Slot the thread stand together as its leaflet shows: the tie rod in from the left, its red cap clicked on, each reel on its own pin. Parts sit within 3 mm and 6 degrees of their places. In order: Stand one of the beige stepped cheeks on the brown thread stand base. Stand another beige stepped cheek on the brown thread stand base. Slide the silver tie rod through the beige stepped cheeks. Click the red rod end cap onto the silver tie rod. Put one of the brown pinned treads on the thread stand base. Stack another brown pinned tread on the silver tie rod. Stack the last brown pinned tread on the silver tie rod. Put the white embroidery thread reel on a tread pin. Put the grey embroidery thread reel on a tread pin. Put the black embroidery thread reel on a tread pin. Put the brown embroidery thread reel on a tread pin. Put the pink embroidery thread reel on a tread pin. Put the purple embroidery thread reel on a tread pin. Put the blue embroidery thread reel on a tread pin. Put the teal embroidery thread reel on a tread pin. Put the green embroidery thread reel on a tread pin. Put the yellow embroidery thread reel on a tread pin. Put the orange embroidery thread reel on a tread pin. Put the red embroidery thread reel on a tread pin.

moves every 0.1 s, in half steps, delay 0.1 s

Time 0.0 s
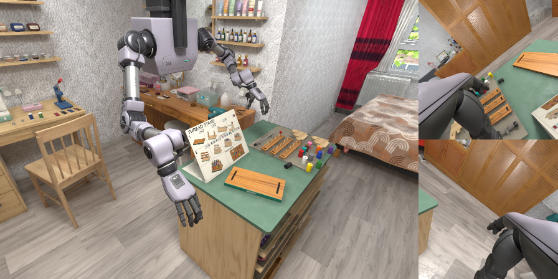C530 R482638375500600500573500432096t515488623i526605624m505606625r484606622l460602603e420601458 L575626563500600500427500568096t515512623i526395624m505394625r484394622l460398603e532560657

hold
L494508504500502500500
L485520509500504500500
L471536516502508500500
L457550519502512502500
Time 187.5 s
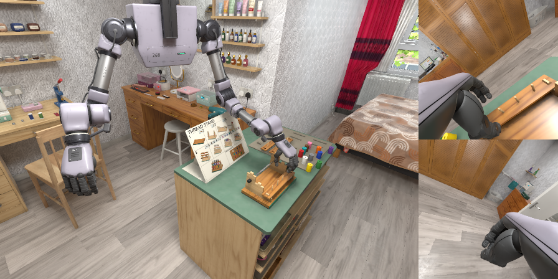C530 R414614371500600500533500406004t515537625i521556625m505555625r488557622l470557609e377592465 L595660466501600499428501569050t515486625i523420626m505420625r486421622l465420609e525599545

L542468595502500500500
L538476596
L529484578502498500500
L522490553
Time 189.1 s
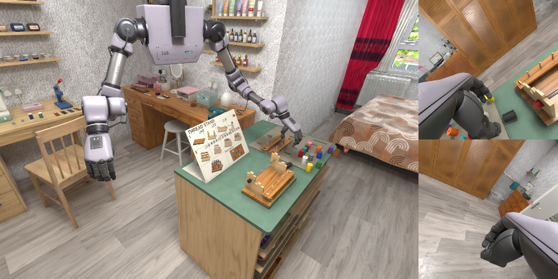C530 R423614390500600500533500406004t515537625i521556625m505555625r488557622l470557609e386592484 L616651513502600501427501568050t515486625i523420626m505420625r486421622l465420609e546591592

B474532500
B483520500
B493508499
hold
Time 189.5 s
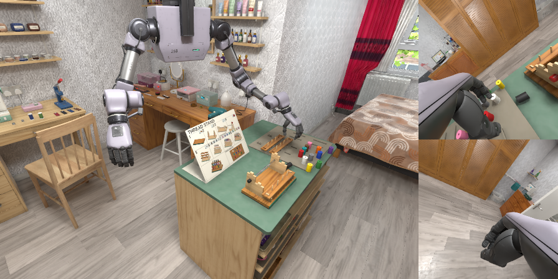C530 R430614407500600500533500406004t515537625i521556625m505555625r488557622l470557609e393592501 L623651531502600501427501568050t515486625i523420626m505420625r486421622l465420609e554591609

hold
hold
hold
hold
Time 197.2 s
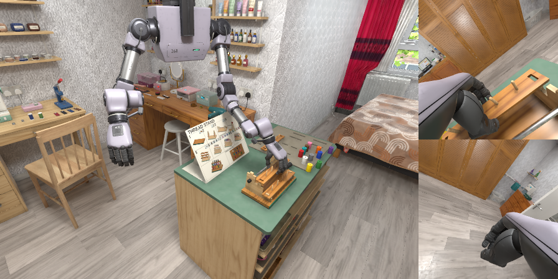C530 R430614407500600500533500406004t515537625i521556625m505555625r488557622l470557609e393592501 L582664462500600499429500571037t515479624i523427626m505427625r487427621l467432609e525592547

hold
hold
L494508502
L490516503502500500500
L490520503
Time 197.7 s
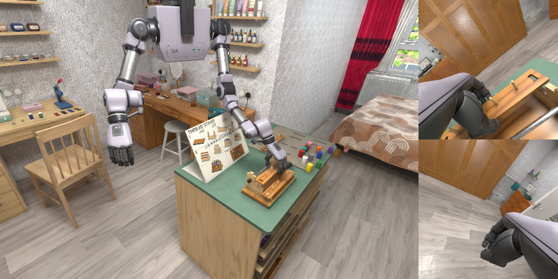C530 R430614407500600500533500406004t515537625i521556625m505555625r488557622l470557609e393592501 L581665463500600499429500571037t515479624i523427626m505427625r487427621l467432609e525592547

L498516500
L500512500
L500504500
hold
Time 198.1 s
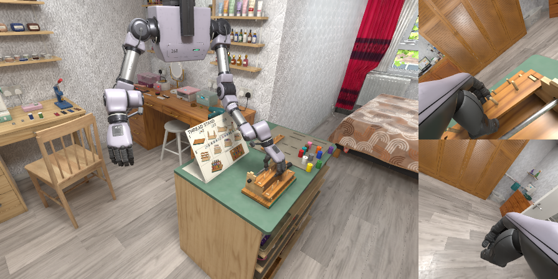C530 R430614407500600500533500406004t515537625i521556625m505555625r488557622l470557609e393592501 L581668463500600500429500571037t515479624i523427626m505427625r487427621l467432609e525592546

hold
L500508500
L500514500
L500510500
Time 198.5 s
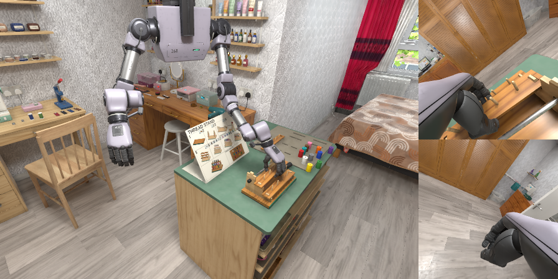C530 R430614407500600500533500406004t515537625i521556625m505555625r488557622l470557609e393592501 L581669463500600500429500571037t515479624i523427626m505427625r487427621l467432609e525591546

L500504500t502484497i499509498m500504499r500502500
Lt501494500i500503500m500501500r500501500
Lt500501500i500499500m500499500r500499500
Ll500499500
Li500499500m500499500r500499500l500498500
Lt500500499i500499500m500499500r500499500
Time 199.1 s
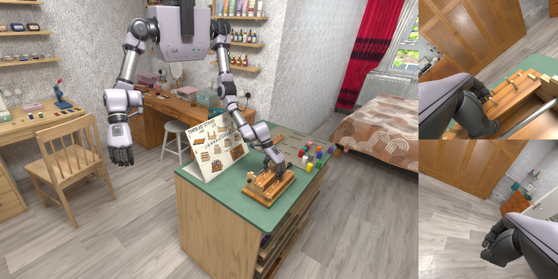C530 R430614407500600500533500406004t515537625i521556625m505555625r488557622l470557609e393592501 L581670463500600500429500571040t515481624i523426626m505426625r487426622l467431609e526591545

Lt500503500i500497500m500497500r500497500l499496500
Lt500506500i501494500m500494500r499494500l498492500
Lt500505500i500496500m500495500l498491500
Lm500498500
hold
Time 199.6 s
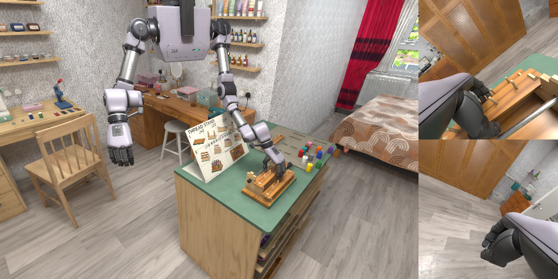C530 R430614407500600500533500406004t515537625i521556625m505555625r488557622l470557609e393592501 L581670463500600500429500571050t515486624i523421626m505420625r486421622l466423609e526591545

Lt500499500l500499500
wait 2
L500474500
L502450502
L505442510500500502500
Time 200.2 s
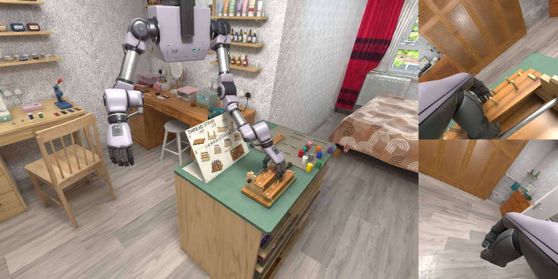C530 R430614407500600500533500406004t515537625i521556625m505555625r488557622l470557609e393592501 L581668463500600500429500571050t515486624i523420626m505420625r486420621l465420609e525592546

L512448525500500504500
L529458550500500506500
L543472575503500508500
L550480589503500510500
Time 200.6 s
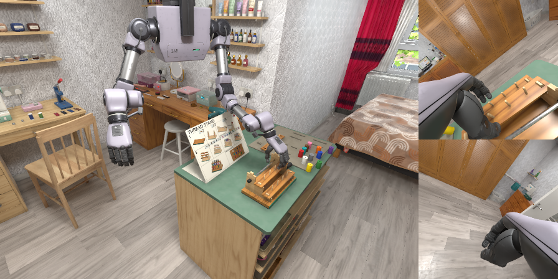C530 R430614407500600500533500406004t515537625i521556625m505555625r488557622l470557609e393592501 L584657469497600499429498571050t515486624i523420626m505420625r486420621l465420609e524595553

L550486591503498508500
L550490593504498506500
L549494597
L547498597502500504500
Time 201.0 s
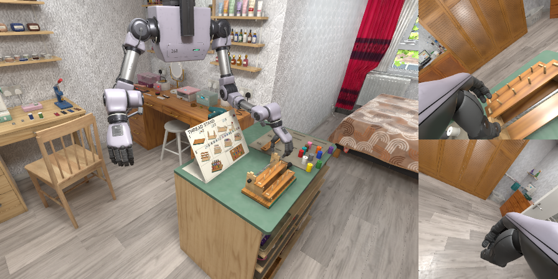C530 R430614407500600500533500406004t515537625i521556625m505555625r488557622l470557609e393592501 L595653489492600502429493570050t515485624i523420626m505420625r486420621l465420609e532599570

L543504597t500501500i500499499m500499500r500499500l500499500
L537510598502498500500
L529516602i500499500
L523520601502498498500
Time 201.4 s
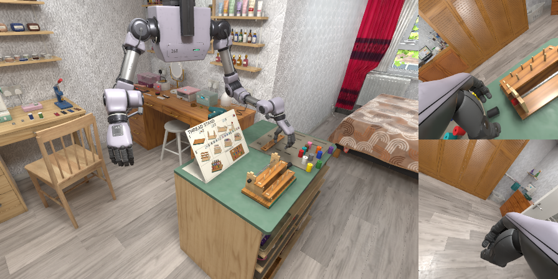C530 R430614407500600500533500406004t515537625i521556625m505555625r488557622l470557609e393592501 L604654510491600503429491569051t515486624i524420625m505420625r486419621l465419609e541599590

L521524603
L517528601500498496500
L515530603500498494500
L511532604500500494500
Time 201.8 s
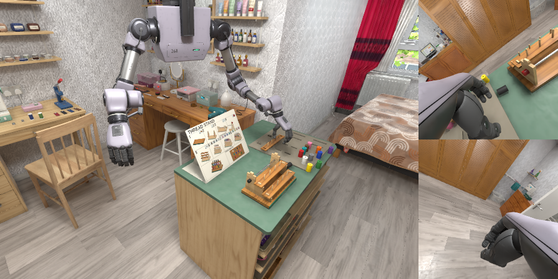C530 R430614407500600500533500406004t515537625i521556625m505555625r488557622l470557609e393592501 L609659532493600503428492568052t515486624i524419625m505419625r486419621l465419609e546594611

L513532599500500496500
L511534600498498496500
L511534602498498494500
L508536590498500494500
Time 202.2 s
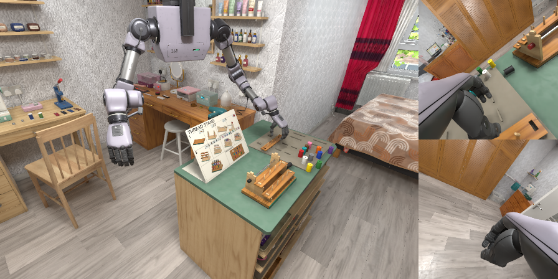C530 R430614407500600500533500406004t515537625i521556625m505555625r488557622l470557609e393592501 L612666555496600503427496568052t515486624i524419625m505419625r486419621l465419609e548585629

L507538574496500494500
L503540542
L499542516
L500526500
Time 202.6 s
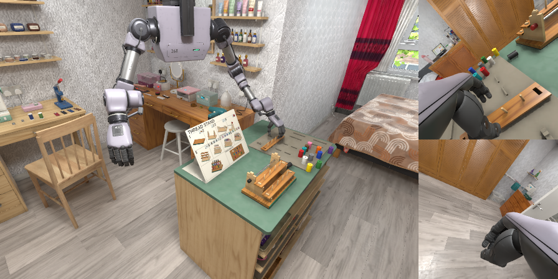C530 R430614407500600500533500406004t515537625i521556625m505555625r488557622l470557609e393592501 L613674571500600500427500568052t515486624i524419625m505419625r486419621l465419609e547582635

hold
L502500500
hold
L500504500
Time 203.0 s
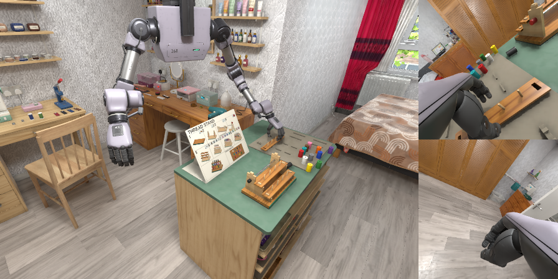C530 R430614407500600500533500406004t515537625i521556625m505555625r488557622l470557609e393592501 L613678571500600500427500568052t515486624i524419625m505419625r486419621l465419609e546584632

L502520500
L502536500
L500540498
L500534500
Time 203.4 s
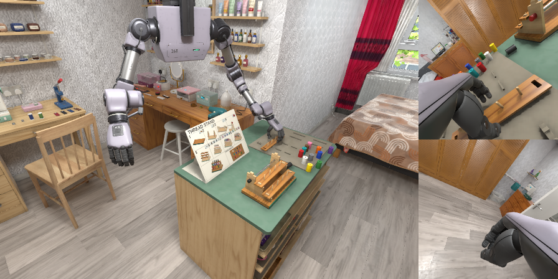C530 R430614407500600500533500406004t515537625i521556625m505555625r488557622l470557609e393592501 L613682571500600500427500568052t515486624i524419625m505419625r486419621l465419609e545587629

L500522500
hold
hold
hold
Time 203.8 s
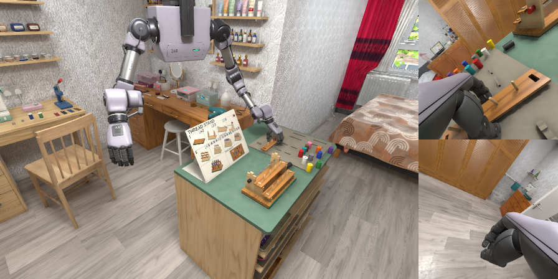C530 R430614407500600500533500406004t515537625i521556625m505555625r488557622l470557609e393592501 L613687570500600500427500568052t515486624i524419625m505419625r486419621l465419609e544589625

hold
Lt500496500i500503500m500503500r500503500l501504500
Lt500493500i499507500m500507500r501507500l501507500
Lt500495500i499510500m500510500r501510500l501505500
Lt500496500i500505500m500505500r500505500l501505500
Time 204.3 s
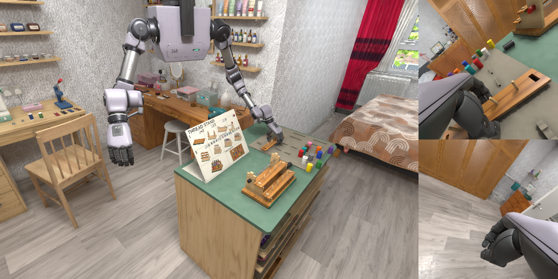C530 R430614407500600500533500406004t515537625i521556625m505555625r488557622l470557609e393592501 L613687570500600500427500568042t515482624i523424626m505424625r487424622l466425609e544589625

Lt500501500r500505500l501505500
Lt501492499i500503499l501505500
Lt501483497i499507498m500502499r500501500
Lt501477495i499510498m500505498r500502499
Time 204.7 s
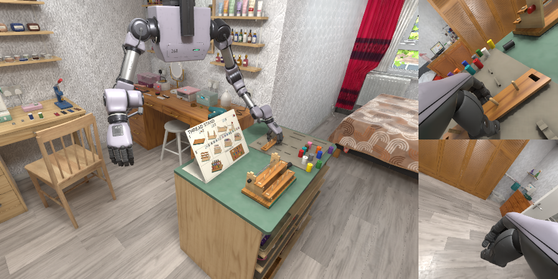C530 R430614407500600500533500406004t515537625i521556625m505555625r488557622l470557609e393592501 L613687570500600500427500568039t515481624i523428625m505427625r487429622l467430609e544589625

L502494500t501479495
L502482500t501479495i499512497m500507498l500502500
L500466500
L500448500
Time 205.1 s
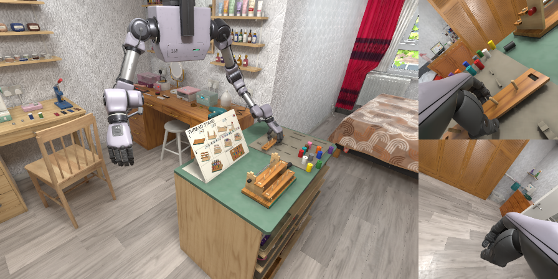C530 R430614407500600500533500406004t515537625i521556625m505555625r488557622l470557609e393592501 L614684570500600500427500568037t515479624i523428625m505427625r487428621l467432609e544588626

L498442500t502479495i499512498
L500450500
L498466500
L500486500
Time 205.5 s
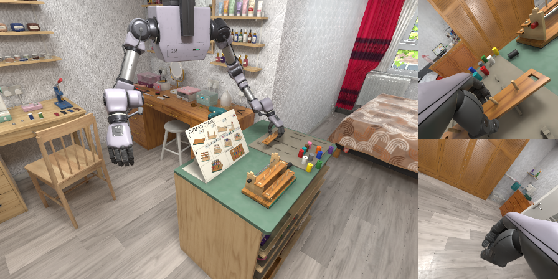C530 R430614407500600500533500406004t515537625i521556625m505555625r488557622l470557609e393592501 L613673571500600500427500568037t515479624i523428625m505427625r487428621l468432609e547582635

hold
hold
hold
L487484487500496502500
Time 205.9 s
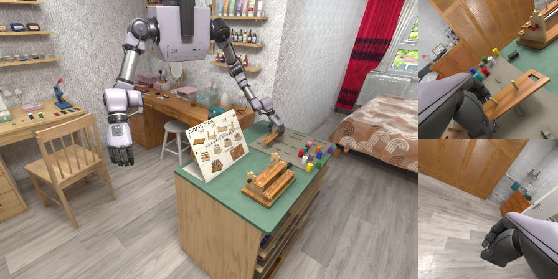C530 R430614407500600500533500406004t515537625i521556625m505555625r488557622l470557609e393592501 L613672570500600500427500568037t515479624i523428625m505427625r487428621l468432609e548581636

L474466470500492502500
L459448455502486504500
L448436447502482504500
L444428448500480502500
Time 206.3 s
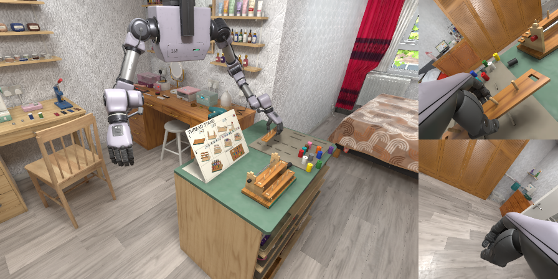C530 R430614407500600500533500406004t515537625i521556625m505555625r488557622l470557609e393592501 L607664563498600501421498562037t515479624i523428625m505427625r487428621l468432609e546580638

L447426453500478500500
L457440463500482498500
L468456474498486498500
L485478487
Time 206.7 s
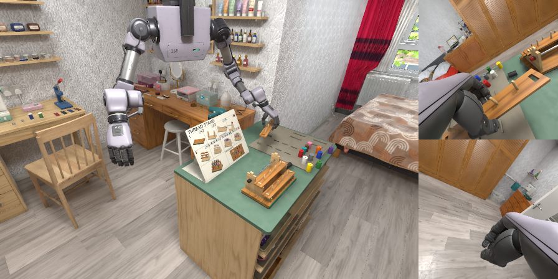C530 R430614407500600500533500406004t515537625i521556625m505555625r488557622l470557609e393592501 L596650554499600500413499550037t515479624i523428625m505427625r487428621l468432609e540582638

hold
hold
hold
hold
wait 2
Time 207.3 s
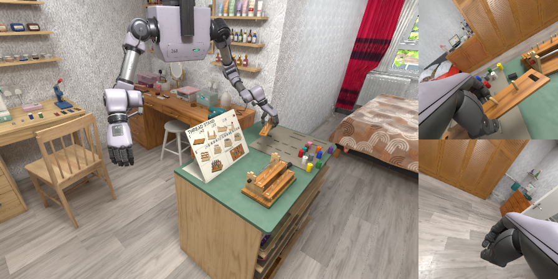C530 R430614407500600500533500406004t515537625i521556625m505555625r488557622l470557609e393592501 L595648553499600500412499548037t515479624i523428625m505427625r487428621l468432609e538583638

L498502500
hold
L500500498
hold
hold
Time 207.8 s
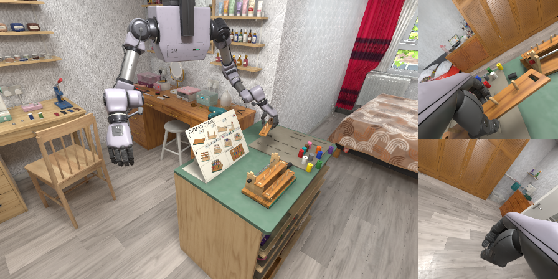C530 R430614407500600500533500406004t515537625i521556625m505555625r488557622l470557609e393592501 L595648553499600500412499548037t515479624i523428625m505427625r487428621l468432609e538584637

B501500497
B504502487
B508505472
B513508457
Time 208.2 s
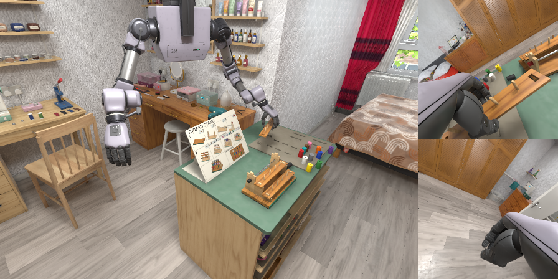C530 R426614407500600500530500405004t515537625i521556625m505555625r488557622l470557609e393592502 L595648549499600500414499550037t515479624i523428625m505427625r487428621l468432609e539584636

B516510445
B518512437
B520513432
B522513427
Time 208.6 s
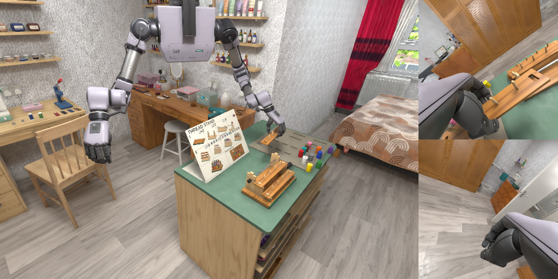C530 R406614411500600500514500401004t515537625i521556625m505555625r488557622l470557609e389592509 L596648522499600500423499564037t515479624i523428625m505427625r487428621l468432609e555584619

B522513428
B520512432
B517511439
B514509449
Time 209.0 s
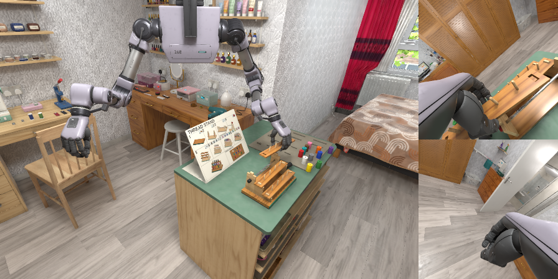C530 R382614420501600500493500400004t515537625i521556625m505555625r488557622l470557609e386592520 L592648488499600500439499579037t515479624i523428625m505427625r487428621l468432609e572584591

B511508460
B508505474
hold
hold
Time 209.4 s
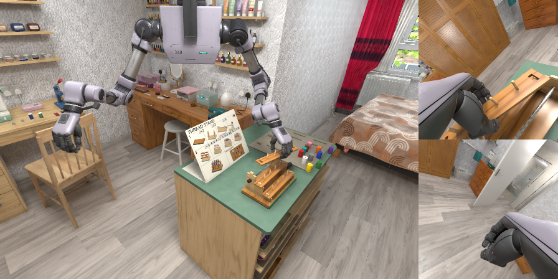C530 R371614426500600500482500402004t515537625i521556625m505555625r488557622l470557609e386592526 L587648472499600501448499585037t515479624i523428625m505427625r487428621l468432609e579584574

hold
hold
hold
hold
L484500499500494500500
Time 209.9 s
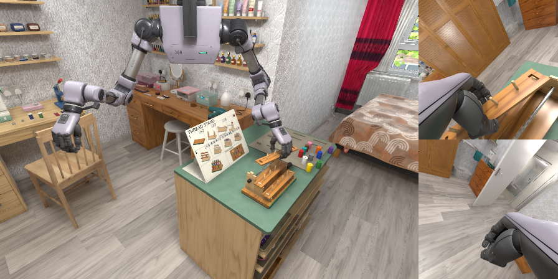C530 R371614426500600500482500402004t515537625i521556625m505555625r488557622l470557609e386592526 L587648472499600500447499585037t515479624i523428625m505427625r487428621l468432609e579584574

L464502498498486500500m500506499
L444504496498478500500
L436504496500472500500
L450508495500476500500
